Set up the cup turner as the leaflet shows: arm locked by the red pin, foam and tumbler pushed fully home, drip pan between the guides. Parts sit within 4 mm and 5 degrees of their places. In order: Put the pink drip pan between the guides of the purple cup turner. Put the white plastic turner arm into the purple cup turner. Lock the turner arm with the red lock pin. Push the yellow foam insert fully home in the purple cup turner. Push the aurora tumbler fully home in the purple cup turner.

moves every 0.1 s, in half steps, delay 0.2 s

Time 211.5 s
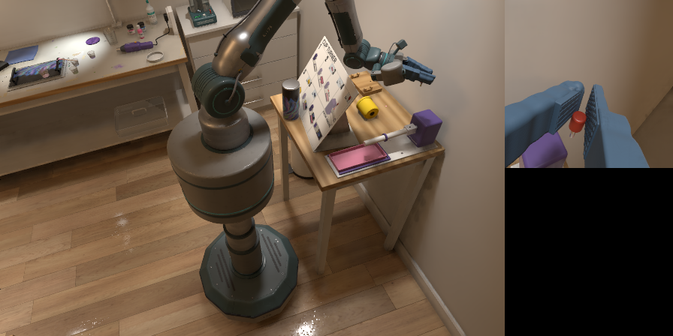C548 R631670483590524464463499407008e529573485

R485496532 B500483500
R486498534 B500482500
R485498532 B500481500
R487498531 B500481500
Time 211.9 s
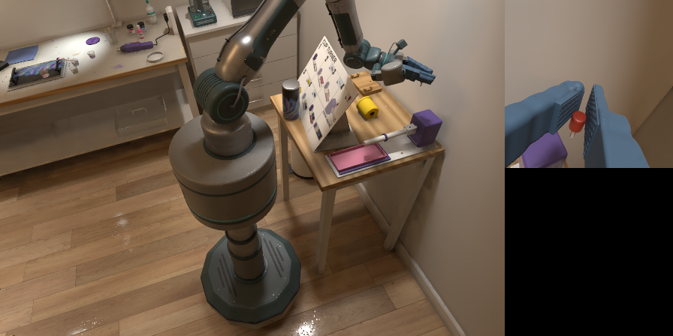C548 R631670483590524464463499407008e529573482

R487498531 B500482500
R485498532 B500482500
R485496532 B500482500
R486496534 B500482500
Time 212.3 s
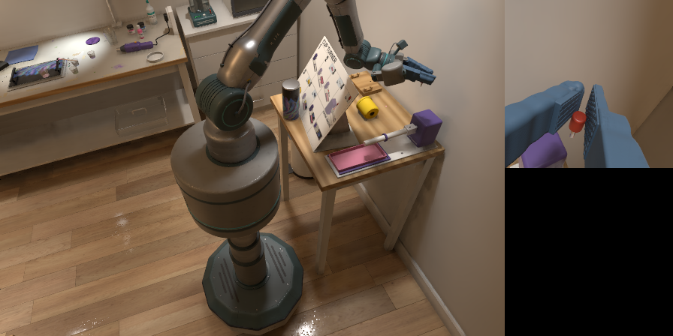C548 R631670483590524464463499407008e530574479

R485496532 B500482500
R485498532 B500481500
R487498531 B500481500
R487498531 B500482500
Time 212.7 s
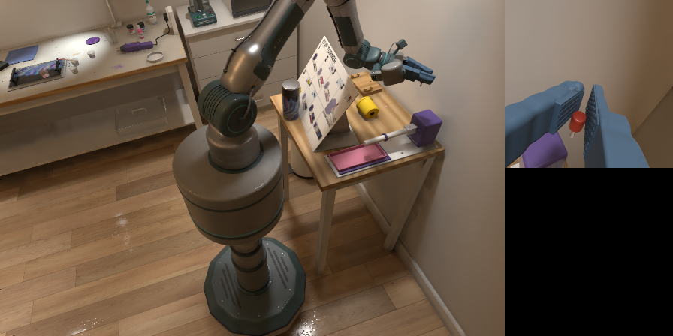C548 R631670483590524464463499407008e530575476

R487496531 B500482499
R485498532 B500482499
R486498530 B500482500
R488498529 B500483500
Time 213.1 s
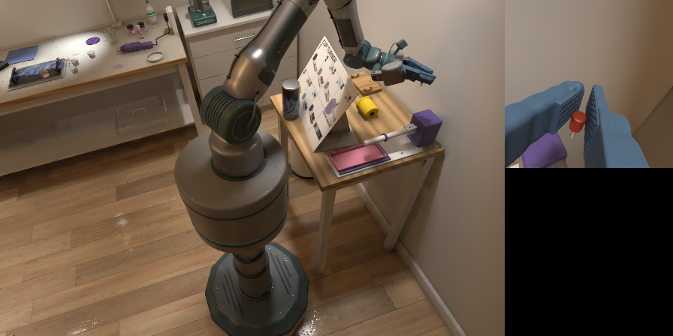C548 R631670483590524464463499407008e531576472

R486496530 B500483500
R486496530 B500483500
R488496527 B500483500
R488498527 B500484500
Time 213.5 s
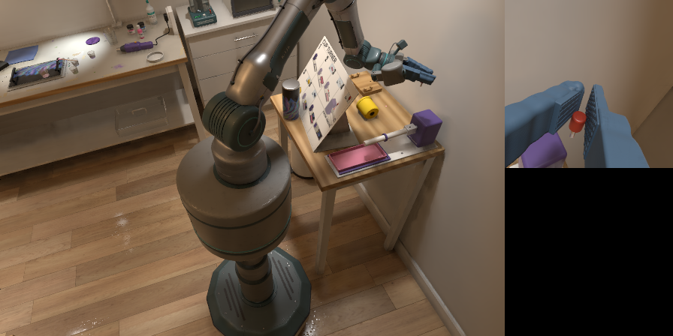C548 R631670483590524464463499407008e532577469

R487498527 B500485500
R487498527 B500485500
R489496526 B500485500
R490498522 B500485500
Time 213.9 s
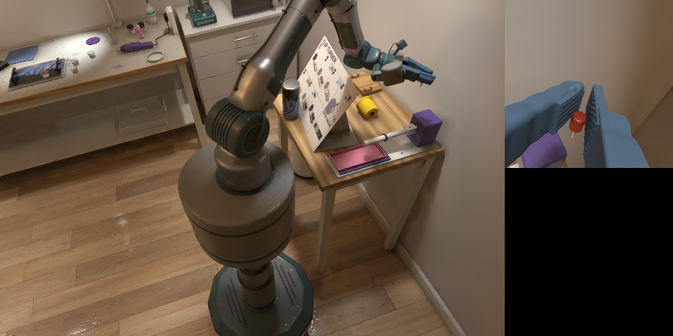C548 R631670483590524464463499407008e532578466

R490498522 B500485500
R489496524 B500486500
R490496522 B500487500
R490496522 B500487500
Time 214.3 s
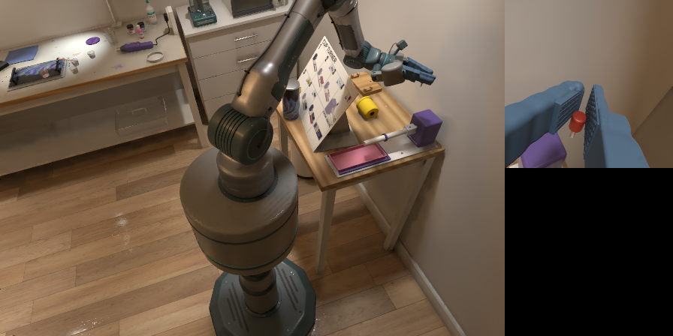C548 R631670483590524464463499407008e533580463

R491498519 B500487500
R491498519 B500488500
R492498516 B500489500
R491496519 B500490500
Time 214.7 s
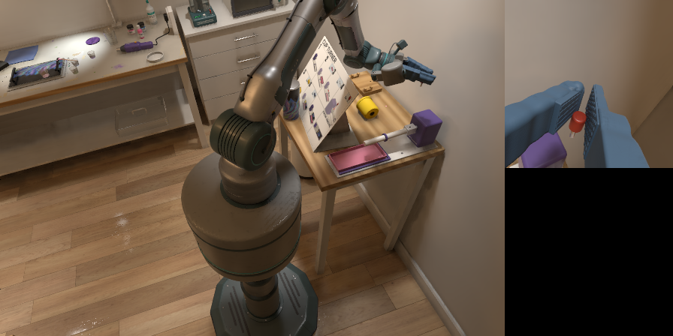C548 R631670483590524464463499407008e533581460

R492496517 B500490500
R491496515 B500490500
R494498511 B500491500
R494496511 B500492500
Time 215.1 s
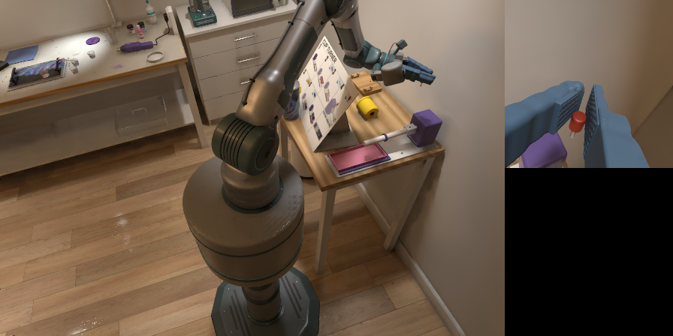C548 R631670483590524464463499407008e533582458

R493496514 B500492500
R492498512 B500493500
R494498507 B500494500
R496498506 B500494500
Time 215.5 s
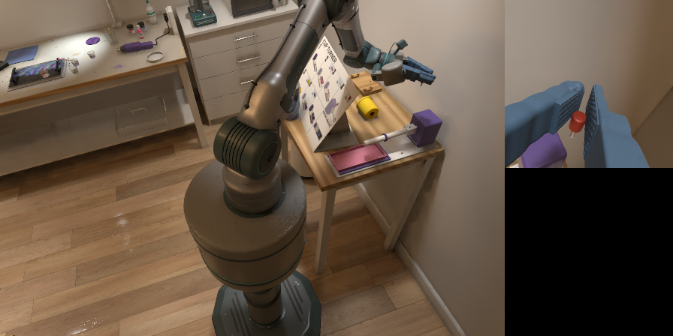C548 R631670483590524464463499407008e534583457

R496496506 B500495500
R495496504 B500496500
R495496504 B500496500
R497498503
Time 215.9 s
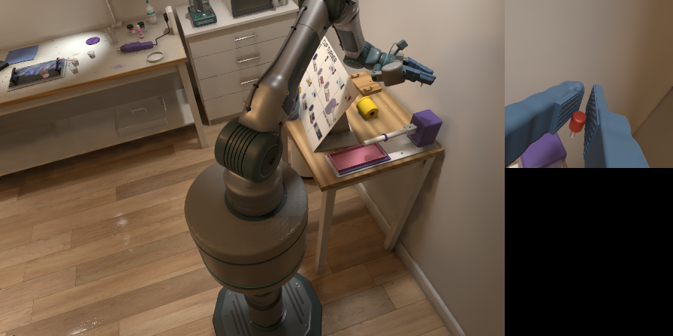C548 R631670483590524464463499407008e534584455

R497498499 B500498500
R497498499
R497496499 B500499500
hold
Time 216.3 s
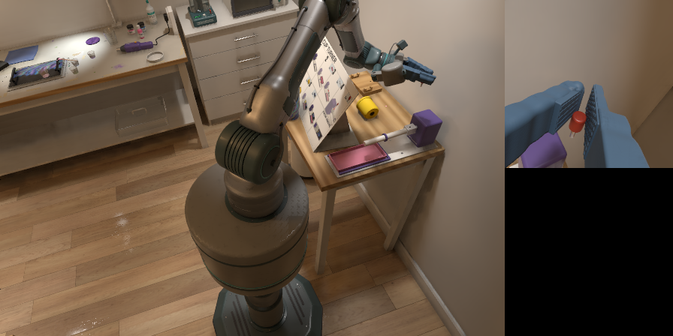C548 R631670483590524464463499407008e534584455

hold
hold
R498498496500494500500
R497498497500486500500
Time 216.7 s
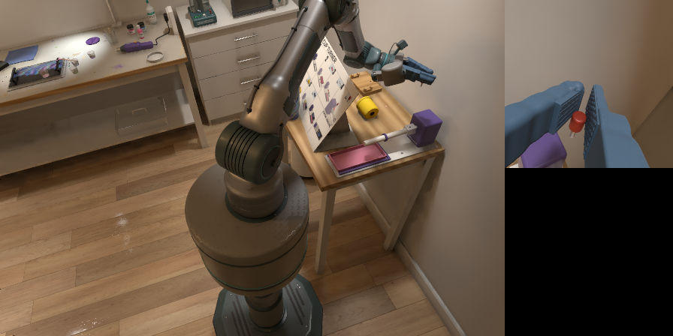C548 R631670483590524464463499407008e534584455

R497498499500476500500
R496498500502470499500
R496498499502468499500
R496498499500468500500
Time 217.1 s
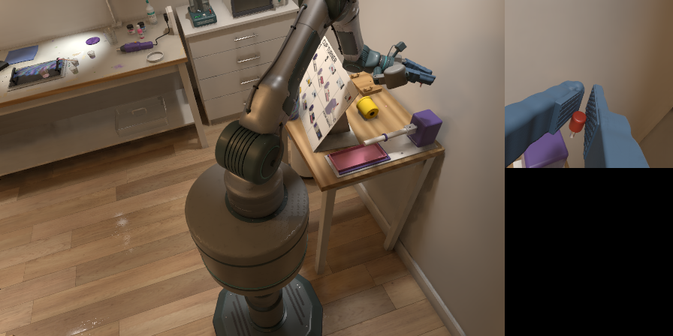C548 R631670483594524475475499403008e533582453

R496498501500468500500
R494500501500468500500
R494504500500468502500
R494506500500468500500
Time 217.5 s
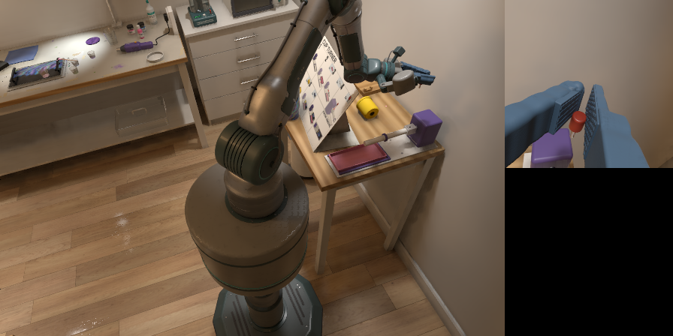C548 R630671484597524498498499400008e534576447

R496510498502466500500
R496516498502468500500
R496514497500474500500
R496510499500480500500
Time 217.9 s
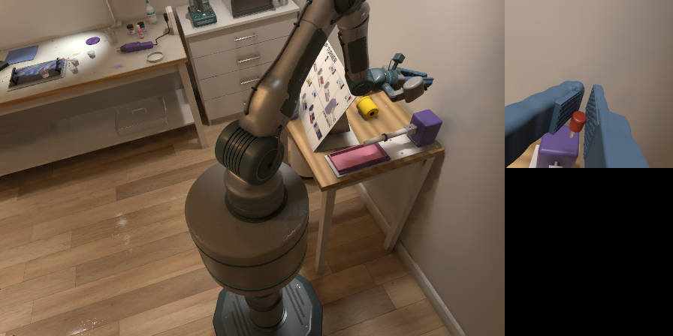C548 R629673484595524521521500402008e536573441

R498504499
hold
hold
hold
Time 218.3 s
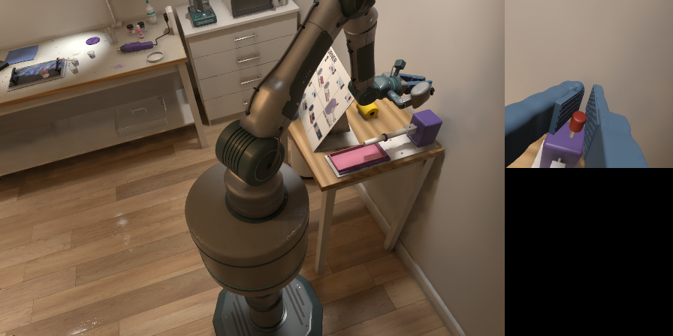C548 R629675484592524532532500405008e540573438

hold
hold
R500496494
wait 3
R501514498
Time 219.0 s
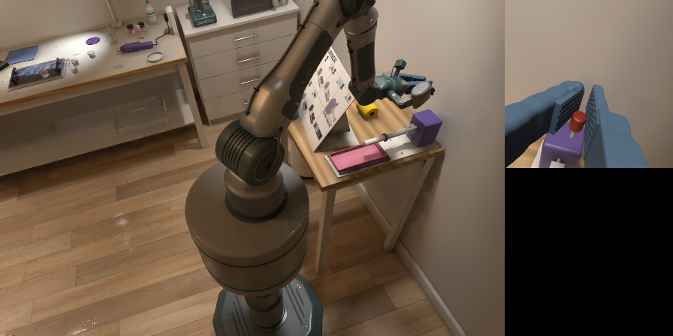C548 R629675484592524531532500405008e540573437

R503536499
R509562499
R511578499498500499500
R509586499
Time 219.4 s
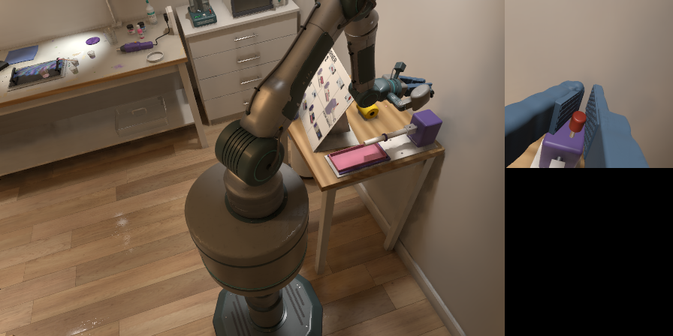C548 R630679484592524531532500405008e542576439

R507582498498502499500
R504572499
R502562499
R502552499
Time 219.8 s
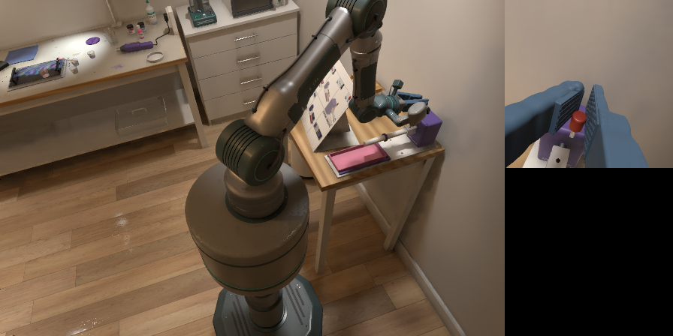C548 R632696484592524530532499405008e550590445

R502542499
R500530500
R498520499
R498508499
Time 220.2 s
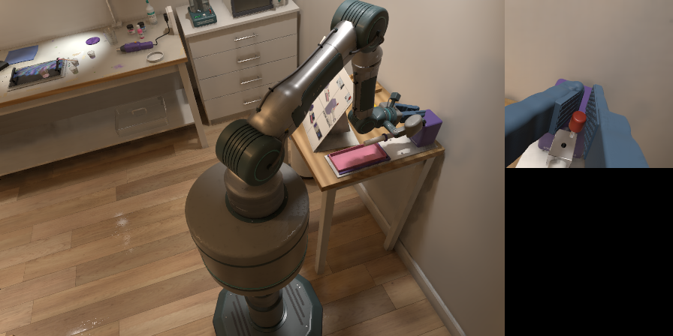C548 R633708485592524530531498405008e554601448

R499502498
hold
hold
E498501
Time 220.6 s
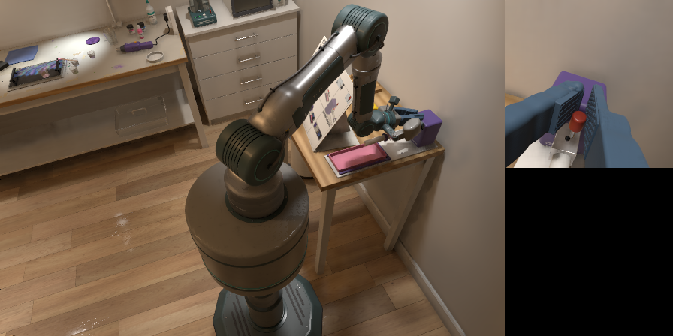C548 R633712485592524530531498405008e554604449

E482507
E453518
E418530
E392540
E381545
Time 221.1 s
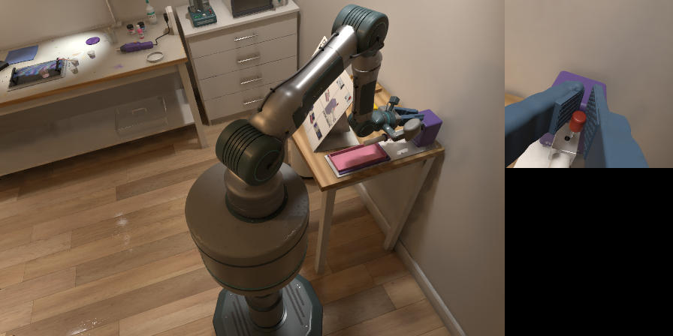C548 R633712485592524530531498405008e554604449

E389542
E415532
hold
hold
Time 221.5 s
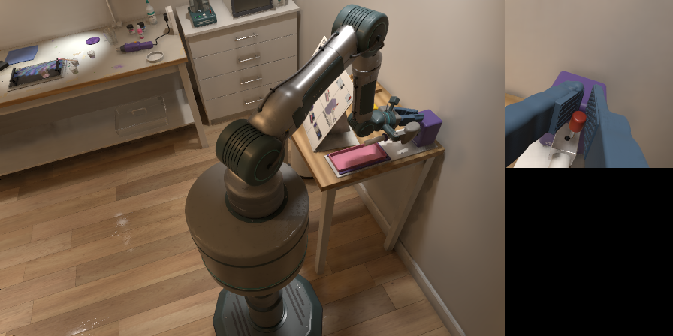C548 R633712485592524530531498405008e554604449

hold
hold
hold
hold
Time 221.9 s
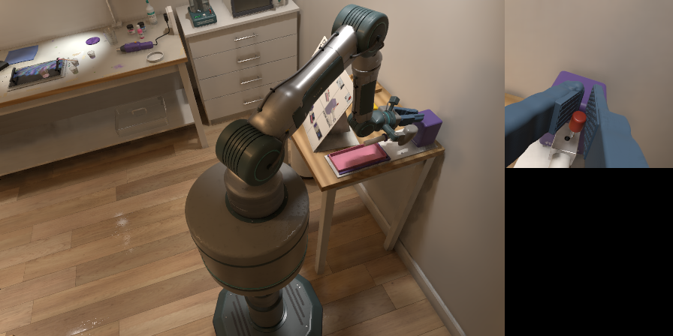C548 R633712485592524530531498405008e554604449

hold
R501498498
R502502501
R501504503
R501506503
R502504501
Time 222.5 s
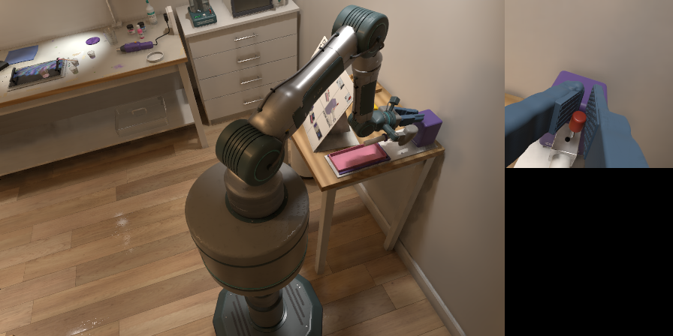C548 R634712486592524530531498405008e554605449

R501502498
hold
hold
hold
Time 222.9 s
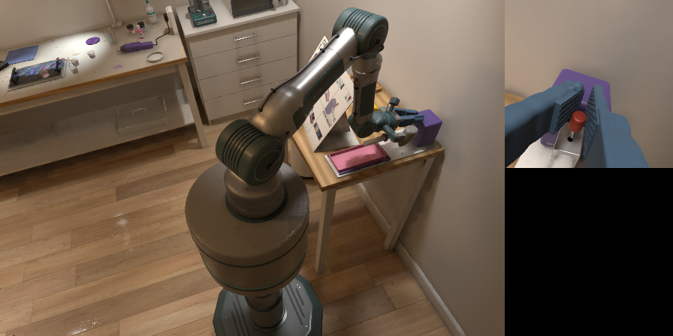C548 R634714486592524530531498405008e555606450

R498498499501500498500
R498500499501500496500
R496502499502500494500
R497502497502500494500
R499502497
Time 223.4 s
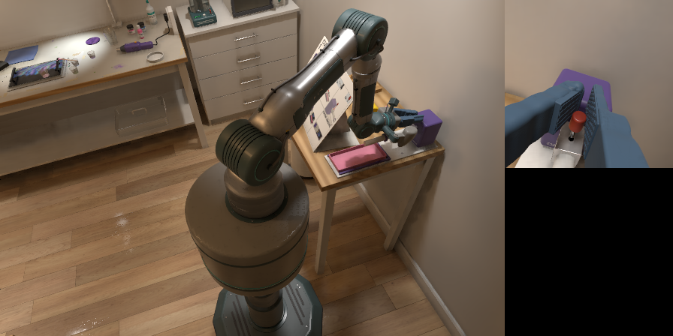C548 R634714486593523530531498405008e555607450

R499502497
R499502497
R499504497
R499502497
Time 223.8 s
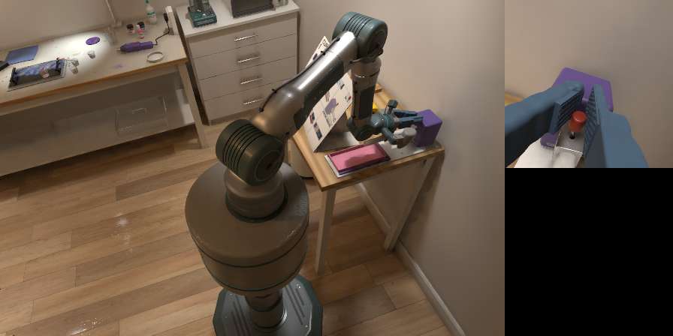C548 R634715486593521530531498405008e555610451

R499502497
R498500499
R499502497
R498502499
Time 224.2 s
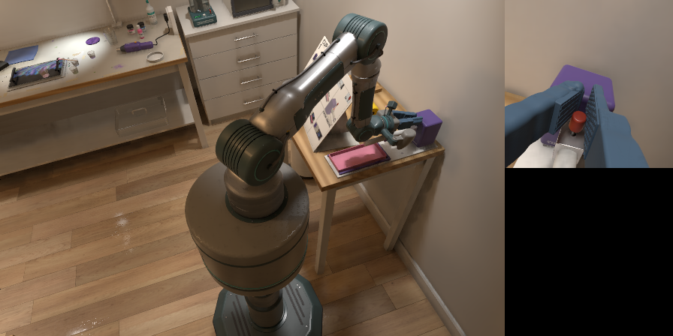C548 R634716486593521530531498405008e556611451

R498502499
R498502499
R499502497
hold
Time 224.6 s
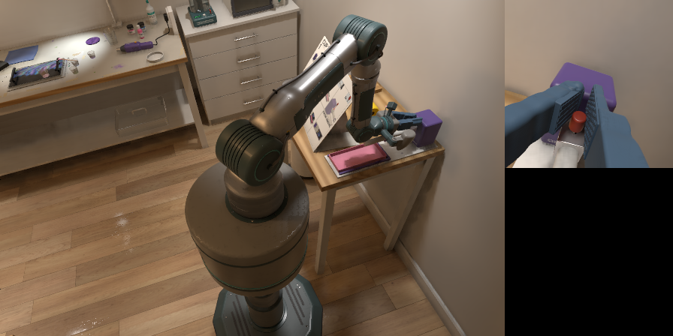C548 R634717486593521530531498405008e556612451

hold
R499498497
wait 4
R498498499
R498500499
hold
R501500498
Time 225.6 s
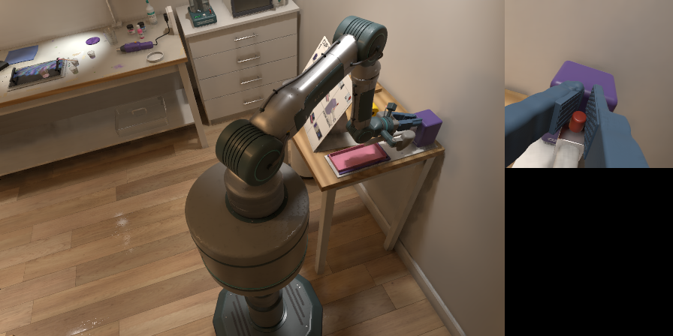C548 R634718486593521530531498405008e556612451

R499500497
R499502497
R499502497
R499502497
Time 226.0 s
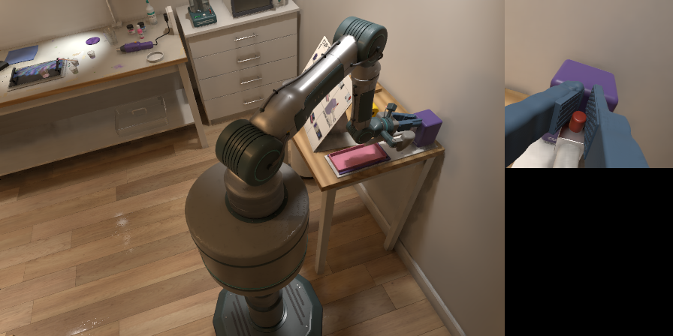C548 R634719486593521530531498405008e556613451

hold
R499502497
R499504497
hold
R499498497
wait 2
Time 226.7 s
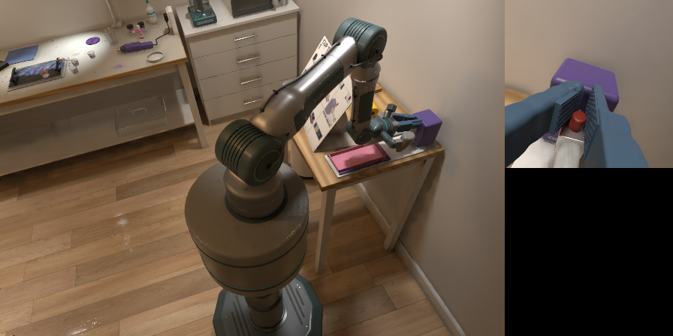C548 R634719486593521530531499405008e556614452

hold
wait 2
R499498497500500500514
R499498497500500500512
hold
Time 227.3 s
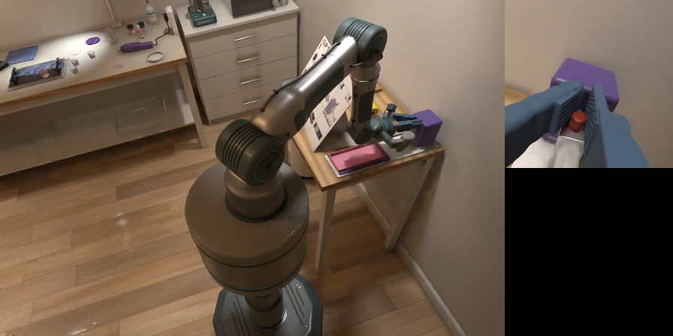C548 R634719486593521530531498405008e556614452

hold
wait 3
R499496497
R500496496
R498492493
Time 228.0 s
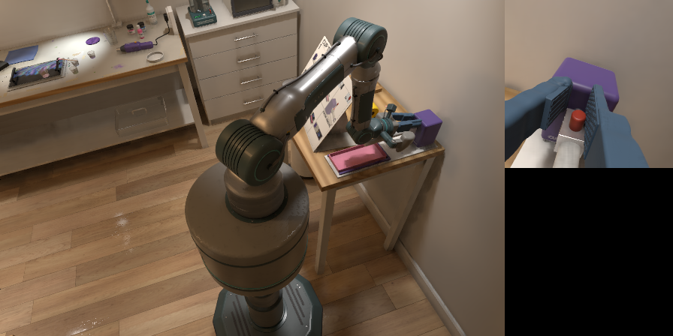C548 R634719486593521530531498405020e556614452

R495490491
R491484490
R488478491
R487470490
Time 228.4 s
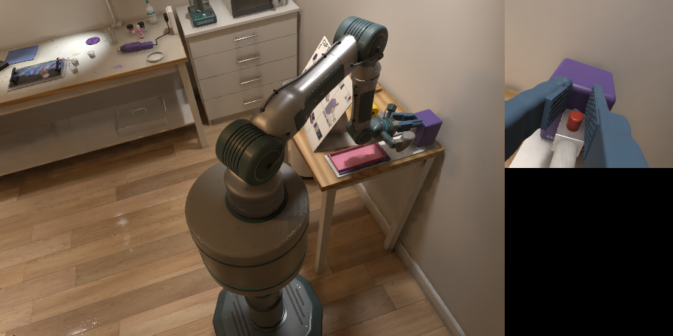C548 R633718485593521530531498405020e556613451

R483466489
R481462484
R479458483
R484470485
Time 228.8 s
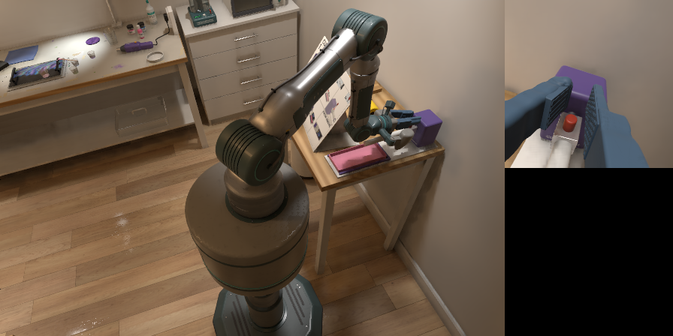C548 R630713484593521530531498405020e555607450

hold
hold
hold
R497480492500502500540
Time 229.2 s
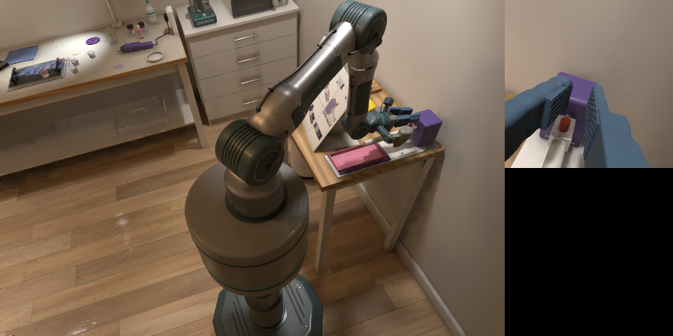C548 R628708482593521530531498405020e553602449

R494460489499504502540
R494438483500506504540
R498426478500508506540
R498416476499508508540
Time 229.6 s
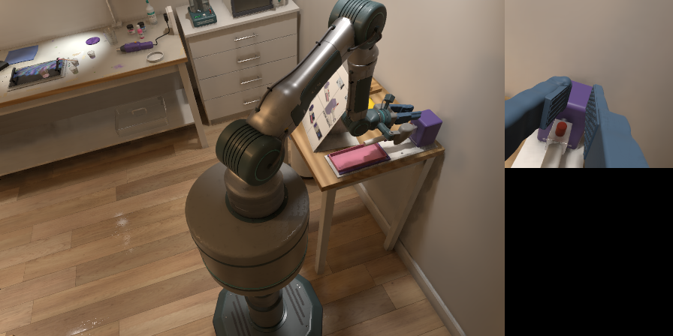C548 R627703481593522529530498405028e552598448

R495414477499508508530
R492414479500510506500
R493418481500510506500
R496432484499508506500
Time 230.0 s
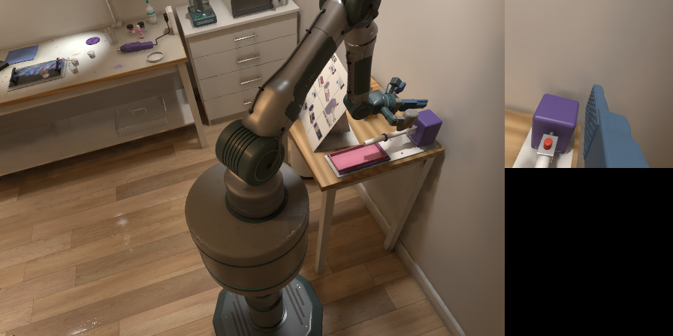C548 R627687476593527523524499403090e545581442

R495448487499504504500
R496472491500502502500
R499488496
hold
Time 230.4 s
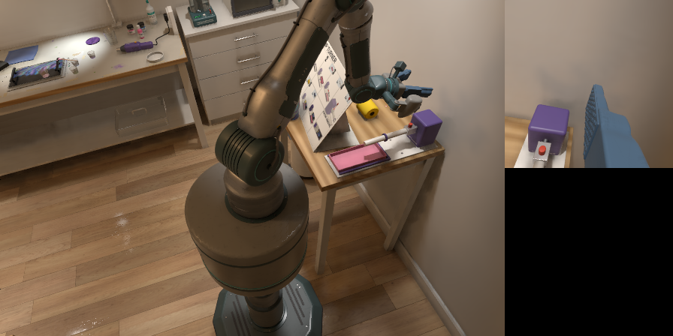C548 R626674474593531519520500402090e536568435

hold
hold
R499496494502502500500
R504492489508508502500
R514490480514514501500
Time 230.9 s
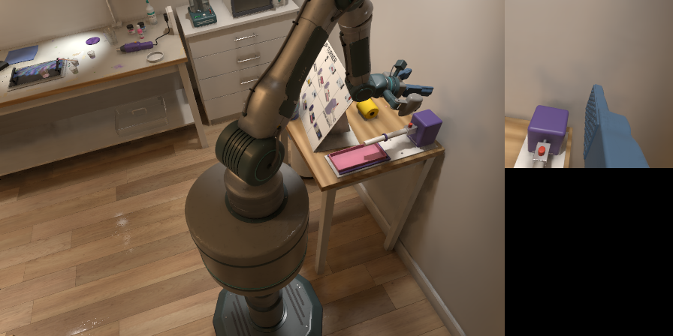C548 R626674474593531519520500402090e536567435

R520486470520522501500
R527484459526528501500
R531480449532536501500
R533480439539544499500
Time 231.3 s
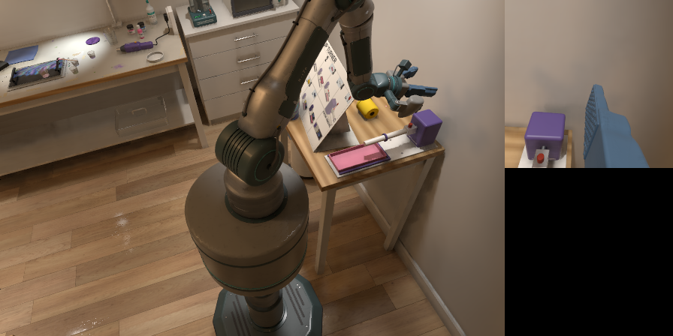C548 R628672470595530512510509401090e536567434

R533480432548550498500
R529480425553554495500
R525482417558560495500
R519486415563566492500
